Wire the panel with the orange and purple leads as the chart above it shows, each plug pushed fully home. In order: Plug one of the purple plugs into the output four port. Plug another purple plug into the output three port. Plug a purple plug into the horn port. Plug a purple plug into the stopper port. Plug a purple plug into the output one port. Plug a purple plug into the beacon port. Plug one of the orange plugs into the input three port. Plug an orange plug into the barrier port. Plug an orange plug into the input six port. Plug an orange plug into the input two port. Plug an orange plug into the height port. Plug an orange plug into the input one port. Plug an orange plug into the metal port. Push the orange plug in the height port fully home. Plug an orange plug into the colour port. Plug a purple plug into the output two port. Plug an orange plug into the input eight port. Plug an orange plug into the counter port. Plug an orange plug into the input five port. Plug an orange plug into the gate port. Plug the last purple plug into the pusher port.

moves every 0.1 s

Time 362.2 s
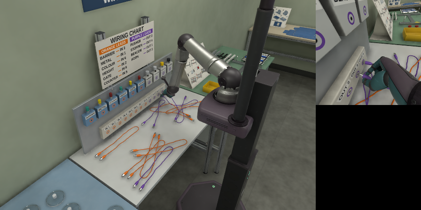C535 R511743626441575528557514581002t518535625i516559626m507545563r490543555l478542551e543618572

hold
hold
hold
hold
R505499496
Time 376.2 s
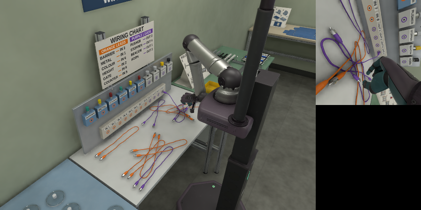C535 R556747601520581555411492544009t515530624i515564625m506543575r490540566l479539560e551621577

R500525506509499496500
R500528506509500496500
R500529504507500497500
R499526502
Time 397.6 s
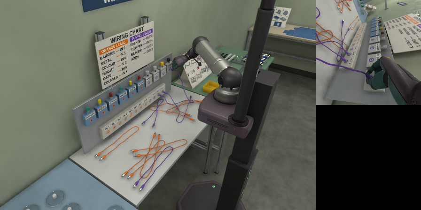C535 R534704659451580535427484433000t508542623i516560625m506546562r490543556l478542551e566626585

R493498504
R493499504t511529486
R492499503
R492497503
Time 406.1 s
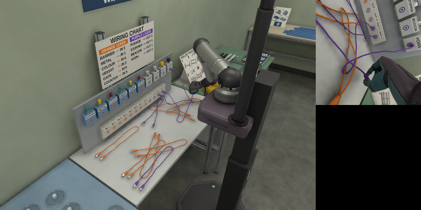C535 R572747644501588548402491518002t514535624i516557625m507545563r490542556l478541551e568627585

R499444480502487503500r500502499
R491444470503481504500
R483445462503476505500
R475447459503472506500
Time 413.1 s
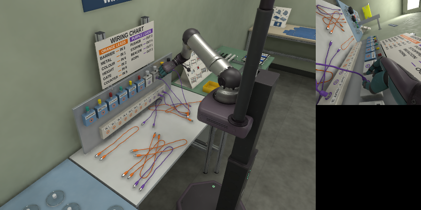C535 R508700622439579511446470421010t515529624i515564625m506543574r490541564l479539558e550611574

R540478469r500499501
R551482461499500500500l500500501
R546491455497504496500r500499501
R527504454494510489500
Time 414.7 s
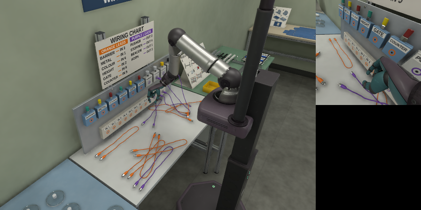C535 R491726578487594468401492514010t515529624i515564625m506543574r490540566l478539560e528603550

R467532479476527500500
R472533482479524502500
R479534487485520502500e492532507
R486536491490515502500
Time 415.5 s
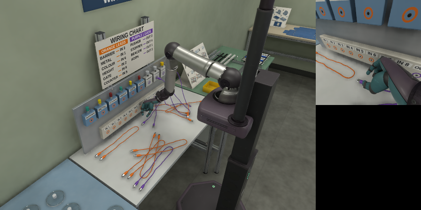C535 R480747571471582451413499549010t515529624i515564625m506543574r490540566l478539560e524624556

hold
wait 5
R502499500
hold
hold
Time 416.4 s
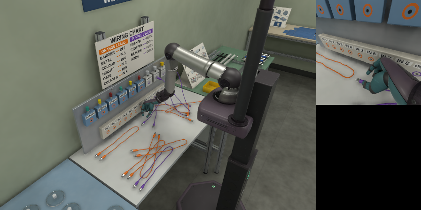C535 R480748571470582451413499550010t515529624i515564625m506543574r490540566l478539560e524625556

R498507496
R495516492
R494525489
R495528490
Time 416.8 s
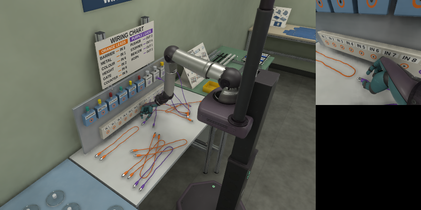C535 R478754569470582451413499550010t515529624i515564625m506543574r490540566l478539560e523629556

R498527493
R500523496
R501515498501501501500
hold
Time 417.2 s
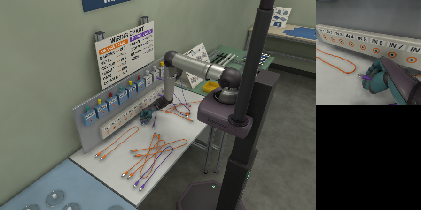C535 R477760567470582451414498550010t517529624i515564625m506543574r490540566l478539560e523637556

hold
Rt498504499i500496499m500500499r500500499l500500499
Rt498509498i501491498m500500497r500500497l501500497
Rt498511497i501489497
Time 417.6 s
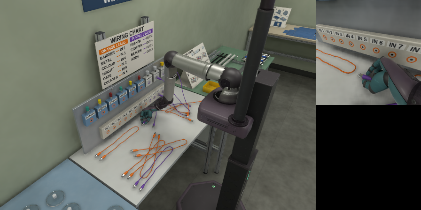C535 R477761567469582451414498550004t518533623i516560624m506543572r490540564l479539558e523637556

Rt499516495i502485495m500500497r500500497l501501497
Rt499521492i503481492m500500497r500500497l501500497
Rt500520493m500500497r500500497l500500498
Rt500520492i504481492m500500497r500500497l500500498
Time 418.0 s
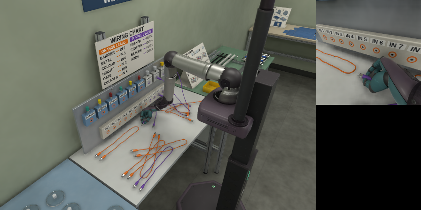C535 R477761567469582452414497551001t518535623i516558624m506543568r491540561l479539555e523637556

Rm500500497r500500497l500500498
Ri503480492m500500497l500501498
hold
Rt500519493i499479491m500501498r499501498l500501499
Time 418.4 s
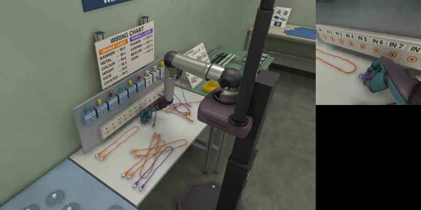C535 R477761567469582451414498551000t518536623i518559625m506543565r491540558l479540553e523637556

hold
hold
Ri503480491m500501499r500502499l500501499
Rt501521491i503478490
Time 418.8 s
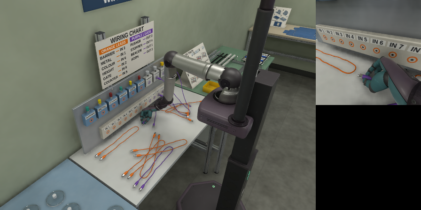C535 R477761567469582451414497550001t518535623i516558624m506545563r490541556l478541552e523637556

R502494499t502525489i505475488l500501499
R502483498t502527488i504473486r500501499
R503468500500502500500t502525489i501474487m500500499
R507457503499506499500t503518494i503482493r500501499e501459494
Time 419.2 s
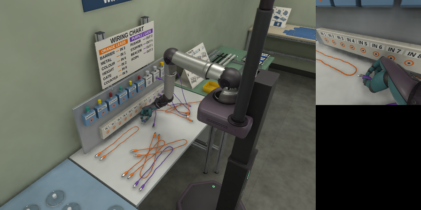C535 R478754567469582452414498552001t517535623i516558624m506545563r490543556l478542551e523632556

R515455509498517499500t502511497i502489497e504454494
R522460514498527498500e506455493
R527470518497536498500e506463494
R529478520497539498500t502515495i502486494e504471492
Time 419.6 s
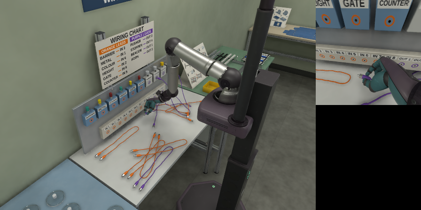C535 R484741573457582462435501576002t518535624i516558625m506545562r490543555l478542551e525617554

R530485520496540499500t502518493i503482492e500479490
R531488520496541499500t502521492i503480491
R531490519496541499500t502525489i503478489
R530491519496541500500t503527488i505475488
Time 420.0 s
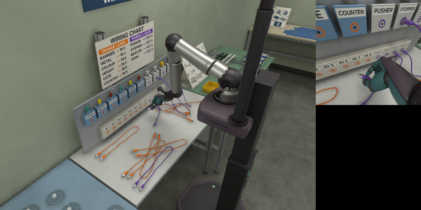C535 R494737580444581482478506597001t518535624i518558624m506545562r490543555l478542551e525610550

R528494519496541500500t503529487i505474487
R527498520496541500500t503528487e487496478
R525501521496541501500e485500477
R522503523497541502500e484504477
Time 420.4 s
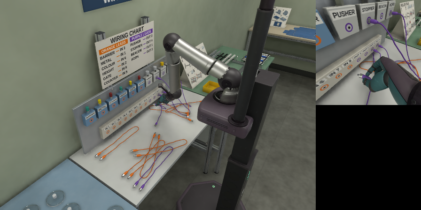C535 R502736588441580507525511596001t518536624i516557624m506545562r490543555l478542551e522608544

R515506525498538502500
R506510527498532501500
R494514525498522501500
R484515523499512501500
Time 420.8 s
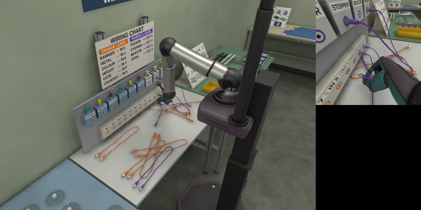C535 R504740598445580525557514581001t519536624i516557624m506545562r490543555l478542551e517611538

R482514518
R485511515500502500500t501522490i504479490
R489507509t500514495i502487495
R493504506t500511496i502490496
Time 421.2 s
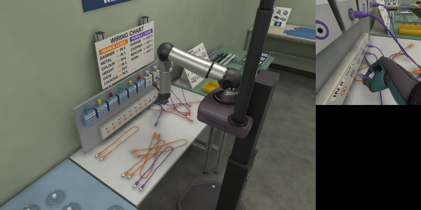C535 R498744603445579526559514580001t519535624i516558624m506545562r490543555l478542551e514617536

R496501503
R499500502
hold
hold
hold
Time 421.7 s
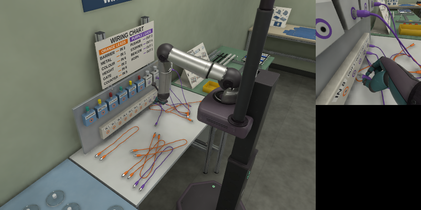C535 R497744603445580526559514580002t519535623i516558624m506545562r490543555l478542551e513618536

R498498504501497500500
R496497507501495501500
R494497508501495501500
R494498507500497501500
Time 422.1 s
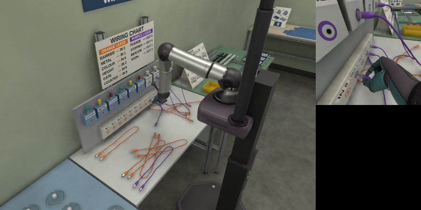C535 R495743605444579525555514582002t519535623i516558624m506545562r490543555l478542551e515618538

R494499505
R495499505
R494498504t501513496i502487496
R494497505t501516494i502484494
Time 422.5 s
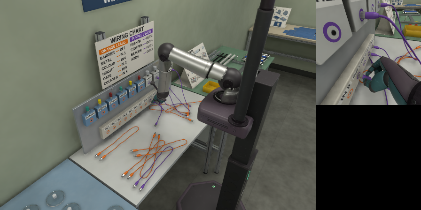C535 R494743606444579524555514583002t517535623i516558625m506545562r490543555l478542551e515619538

R493498504t503519492i503481492
R493500504t504522491i504478490
R493501505t505525489i505475488
R493500506t506527488i506473487
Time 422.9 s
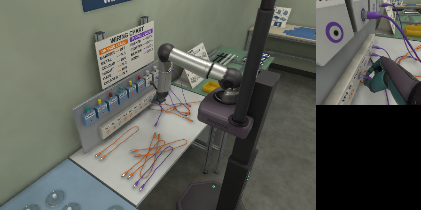C535 R493743607444579524555514582000t515536623i516558624m506545562r490543555l478542551e514619538

R493498506
R493498505
R493499504i505474487
hold
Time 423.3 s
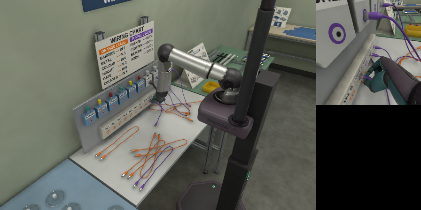C535 R493743608444579524555514582000t515536623i516558624m506545562r490543555l478542551e514619537

R494500504
hold
R497500502t508527487
R498500501
R499500500
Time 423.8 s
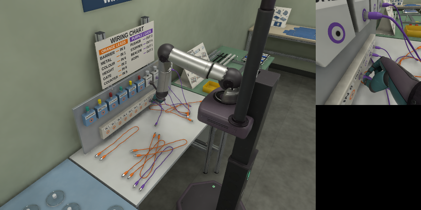C535 R493743607444579524555514583000t517536623i516558624m506545562r490543555l478542551e514619538

R498500501
hold
hold
R496500501
R495500501
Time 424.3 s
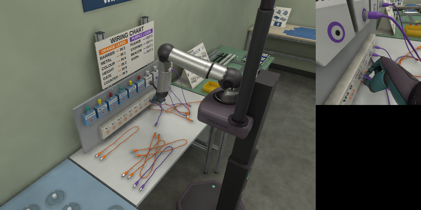C535 R493743607444579524555514583000t517536623i516558624m506545562r490543555l478542551e514619538

R494500502
R494499504
hold
hold
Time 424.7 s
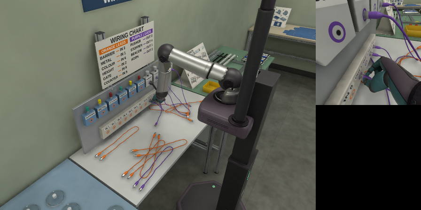C535 R493743607444579524555514582000t517536623i516558624m506545562r490543555l478542551e514620537

R496499503
R498499501
R499499500
hold
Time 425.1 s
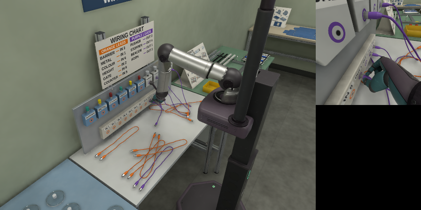C535 R493743607444579524555514583000t518536623i516558624m506545562r490543555l478542551e514619537

hold
hold
Rt503514495i502486495
Rt499500500i500499500
R498500501t500498500i500502500
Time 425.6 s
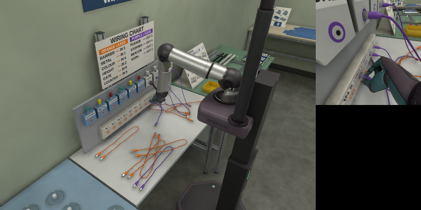C535 R493743607444579524555514583002t517535623i516559625m506545562r490543555l478542551e514619538

Rt500497500i500503500
hold
hold
R502499499
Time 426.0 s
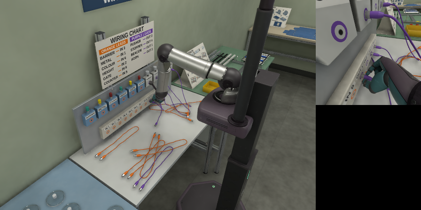C535 R492743607444579524554514583006t517533623i516562625m506545562r490543555l478542551e514619538

R503498499
R505494497
R509488494
R515480488500496500500
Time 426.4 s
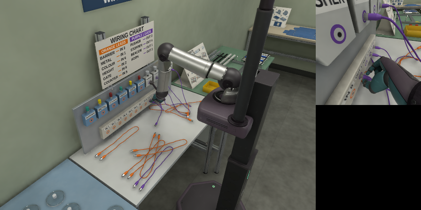C535 R493742607443579524555514583006t517533623i516562625m506545562r490543555l478542551e515617538

R519474480501489499500t500498500m500499503r500498502l500499502
R520475475502480499500t499497501i500502501m500499504r500499503l500499503
R515483471502470498500t498497501i499502501m500499508r500498507l501497504
R509492471503463499500i499502500m500501505l501499505e528486533
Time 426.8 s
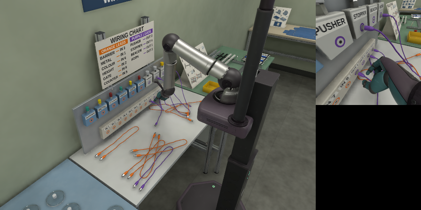C535 R499734599441580515538511592009t517530624i516564626m506543567r490541559l478540554e522607544

R505497472503460499500m500500503r500499503e526495533
R503500472503459500500m500500502r500500502l500500503e524500531
R501500472503459500500m500500502r500500502
R501500473503459500500m500500502l500500502
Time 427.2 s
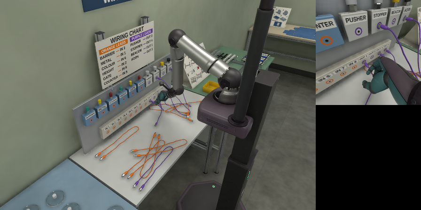C535 R500734588442581490492507599010t515529624i515564625m506544571r490540563l478539558e530606554

R501500474504459500500m500500502r500500502
R502501475504459501500m500500502r500500502e514506518
R502502475504459502500m500500502
R501505475503459502500m500500502
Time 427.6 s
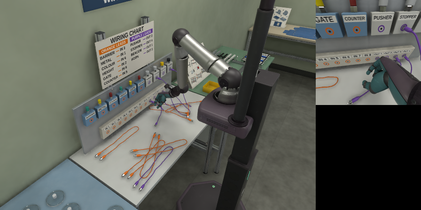C535 R500734579452581467447502585010t515529624i515565625m506543573r490540566l478540559e535607560

R501510474503460502500
R501517478503464502500
R502525482502470501500
R502528489501479501500
